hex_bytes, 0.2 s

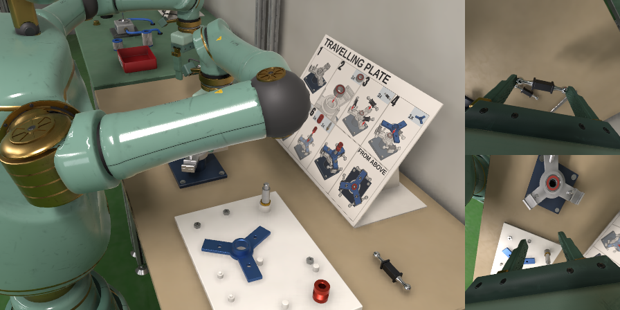R -31 503 815, 0 100 1, 52 0 85, 62. L -122 533 1254, 0 100 0, 60 -1 80, 99. Base. Camera 640, 0 56 83, 100 0 0

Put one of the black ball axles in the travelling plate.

6EC7897F080B7F99B860478072F7ED80080080021F800800800
